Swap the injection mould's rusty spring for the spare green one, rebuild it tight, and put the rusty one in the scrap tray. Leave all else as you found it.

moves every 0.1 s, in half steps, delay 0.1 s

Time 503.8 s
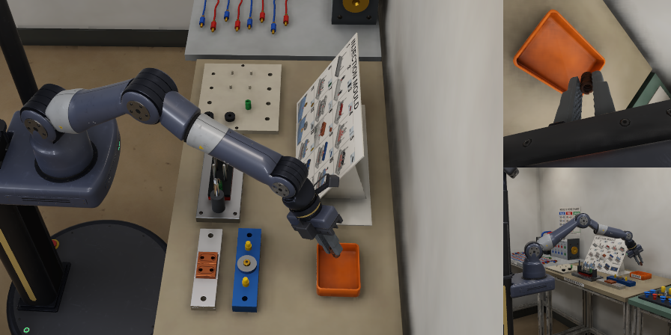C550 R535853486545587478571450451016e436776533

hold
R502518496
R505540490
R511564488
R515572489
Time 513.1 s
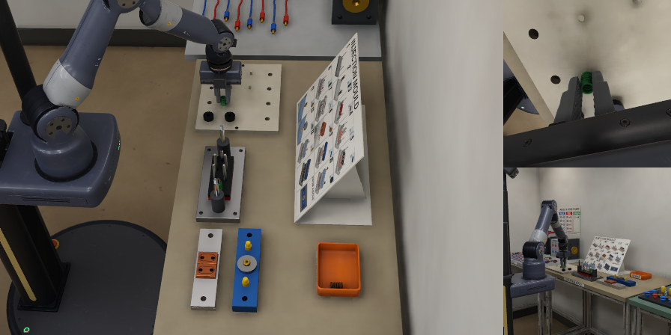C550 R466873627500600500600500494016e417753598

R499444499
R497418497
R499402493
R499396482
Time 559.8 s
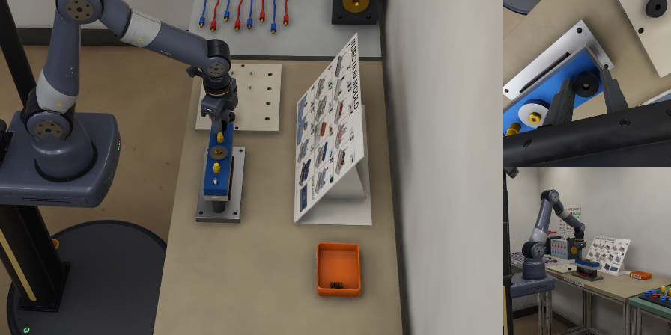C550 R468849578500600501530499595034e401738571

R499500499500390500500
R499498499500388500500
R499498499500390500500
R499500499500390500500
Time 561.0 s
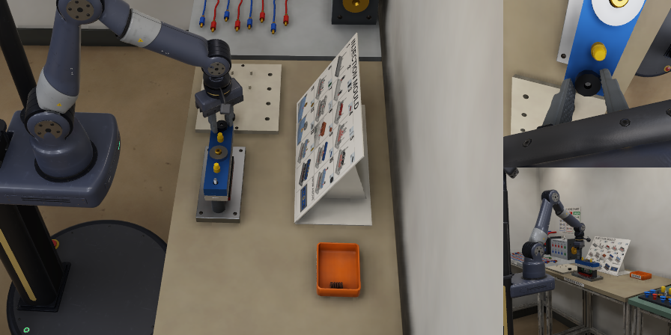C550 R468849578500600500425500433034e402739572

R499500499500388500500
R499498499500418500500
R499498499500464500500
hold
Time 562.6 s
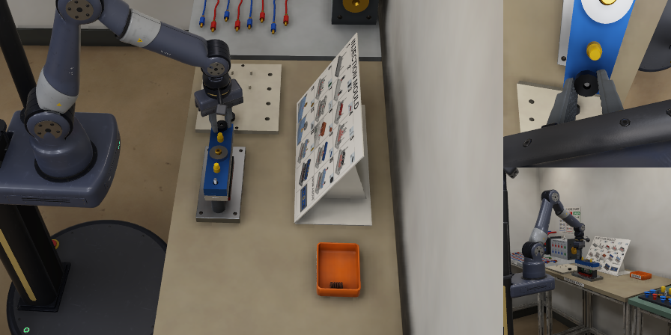C550 R468849578500600500402500478027e402738572

R500500500500610500500
R500500500499610499500
R499500501499610499500
R499500501500610500500
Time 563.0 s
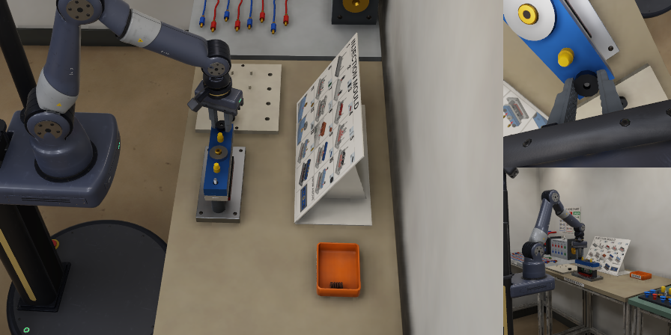C550 R468849578500600500413500549027e402739572

R499500501500610500500
R499500501499610499500
R499500501499612499500
R499500501499610499500
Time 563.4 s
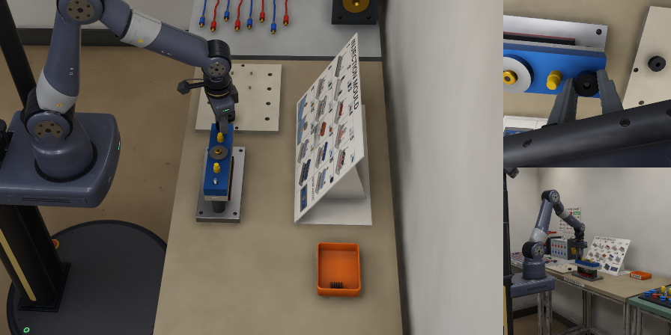C550 R468849578500600500489499599027e402739571

R499500501499610499500
R499500501499610499500
R499500501499610499500
R499500501499610499500
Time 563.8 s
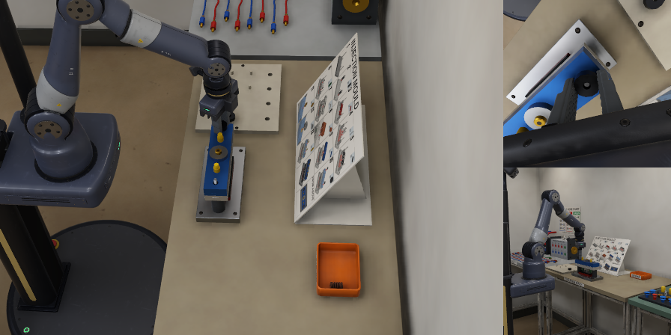C550 R468849578500600500566500575027e402739571

R499500501500610500500
R497500503500610500500
R499500501499610499500
R500500503499612499500
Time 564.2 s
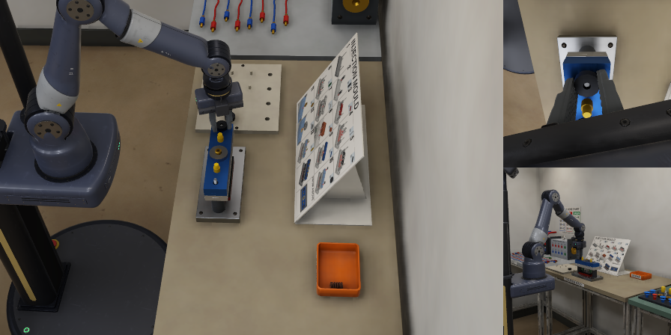C550 R468849578500600500599500512027e402739571

R500500503500612497500
R500500503500610497500
R500500503500608497500
R500500503500582497500
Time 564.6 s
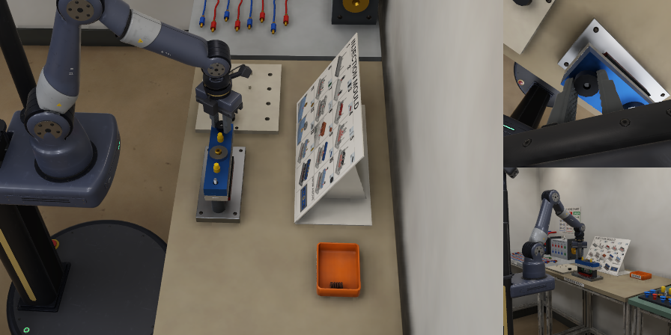C550 R468849578500600500575501434027e402739571

R500500503499536499500
R500500503499508499500
hold
R500500500500500500500
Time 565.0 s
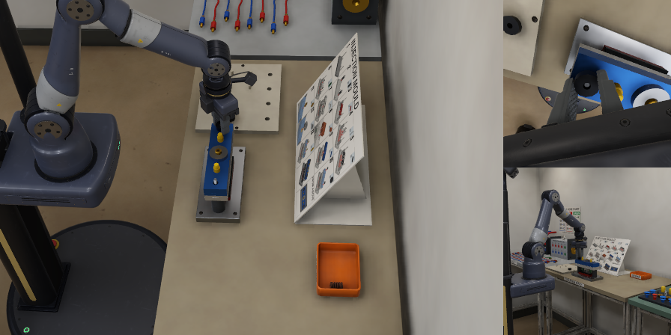C550 R468849578500600500555501416027e402739572

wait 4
R499500499500500500500
hold
hold
hold
R500500500500500500510
R500500500500500500507
hold
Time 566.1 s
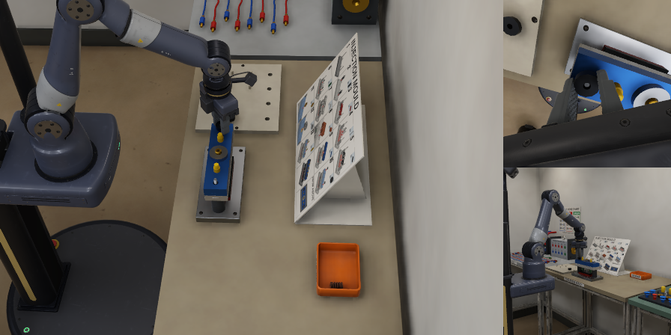C550 R468849578500600500554501416031e402739571

hold
R499498499500484500500
R497498500500442500500
R499498501501406499500
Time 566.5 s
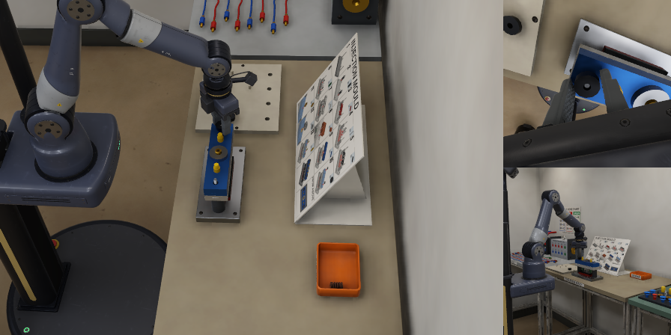C550 R468849578500600500563501422034e402739572

R499498501501390499500
R499500499500388500500
R499500499500390500500
R499500499500390500500
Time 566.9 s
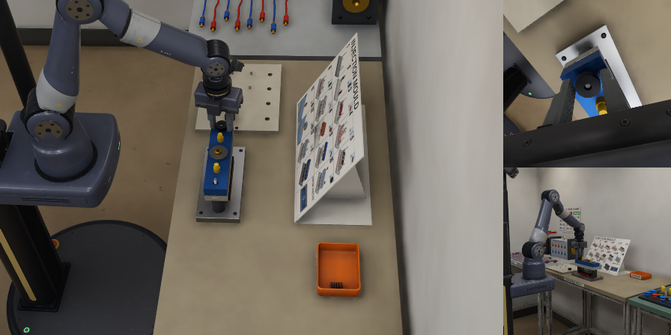C550 R468849578500600500600500492034e402739572

R499498499500390500500
R499498499500390500500
R500498500500388500500
R499500499500390500500
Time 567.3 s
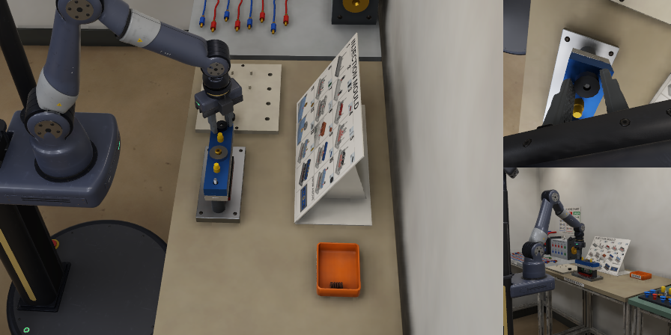C550 R468849578500600500573499569034e401738572

R499500499500390500500
R499500499499388501500
R499498499499390501500
R499498499500390500500
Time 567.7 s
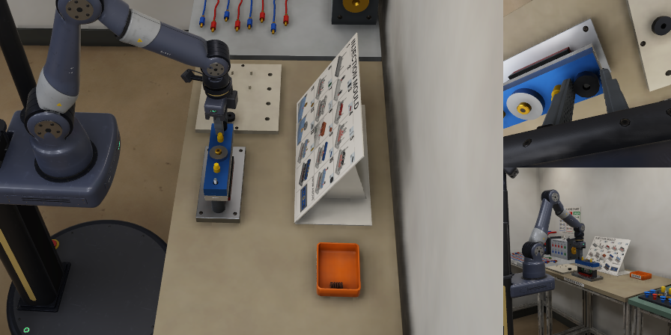C550 R468849578500600500497500600034e402739572

R499498499500390500500
R499500499500390500500
R500500500500390500500
R499500499500390500500
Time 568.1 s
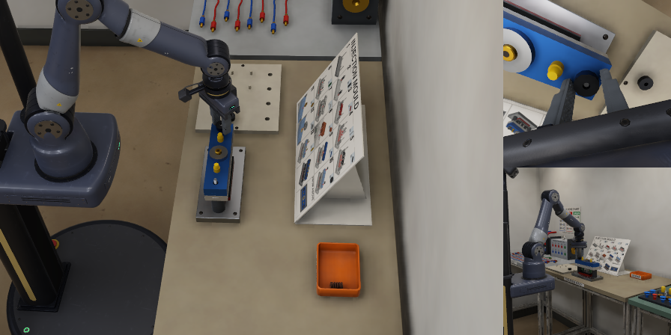C550 R468849578501600500431500572034e401738572

R499498499499390501500
R499498499499390501500
R499500501500390500500
R497500500500390500500
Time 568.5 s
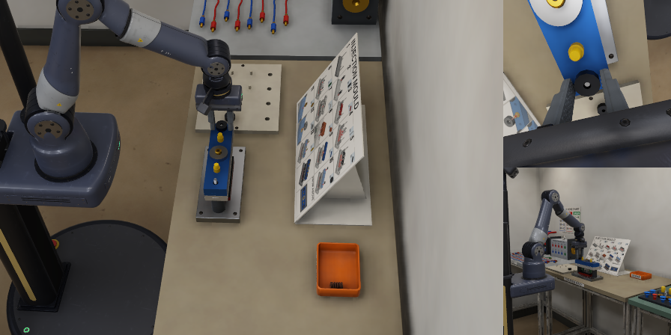C550 R468849578500600500400500498034e402739572

R499498499500388500500
R499498499500388500500
R499500499500390500500
R499500499500404500500
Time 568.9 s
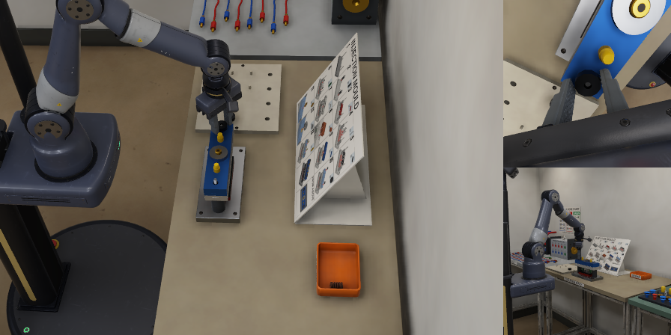C550 R468849578500600500435501424034e401738572

R499498499500446500500
R499498499500482500500
hold
R499500499500500500488
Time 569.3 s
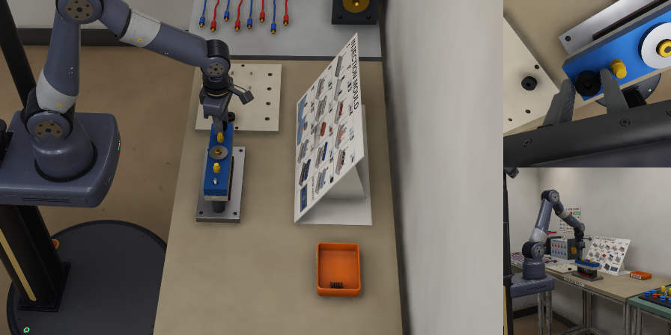C550 R468849578501600500475500403034e401738572

hold
hold
hold
R500500500500514500500
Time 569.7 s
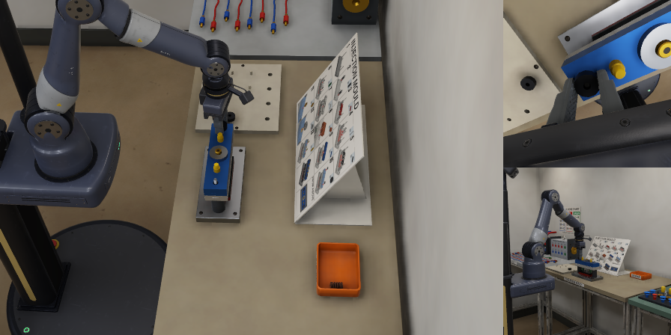C550 R468849578500600500475500403027e401738572

R500500500500556500500
R500500500500594500490
R500500500500610500500
R500500500500612500500
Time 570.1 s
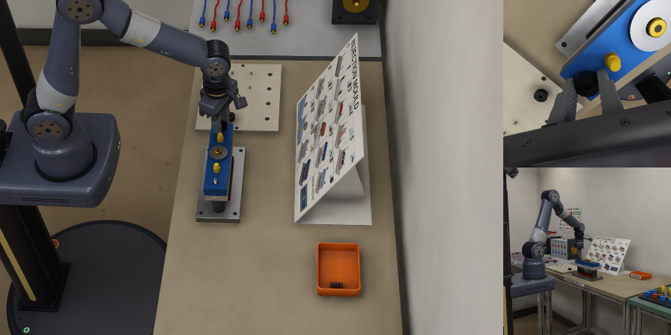C550 R468849578500600500441500419027e402739572

R500500500500612500500
R499500501501612499500
R499500501500612497500
R499500501499612499500
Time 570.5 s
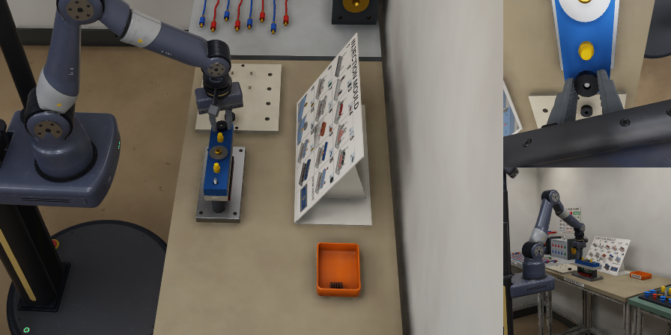C550 R468849578500600500401500490027e402739572

R499500501500612500500
R499500501501612499500
R499500501500612497500
R499500501500612497500
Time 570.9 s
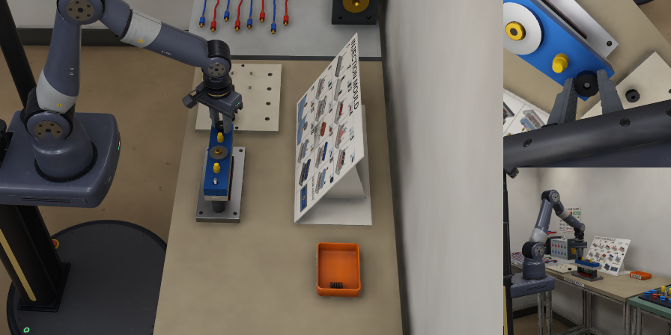C550 R468849578500600500434500575027e402739572

R499500501500612497500
R499500501500610500500
R499500501500610500500
R499500501499612499500
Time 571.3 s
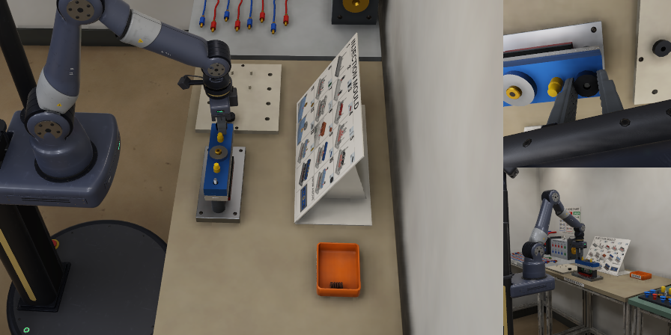C550 R468849578500600500500500600027e402739572

R499500501499614499500
R499500501500612500500
R499500501500612500500
R499500501499610499500
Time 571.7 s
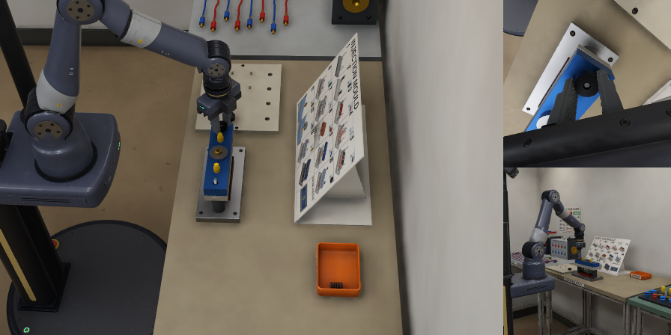C550 R468849578500600500575500566027e402739571

R499500501499610499500
R499500501500610500500
R499500501501612499500
R499500501500612497500
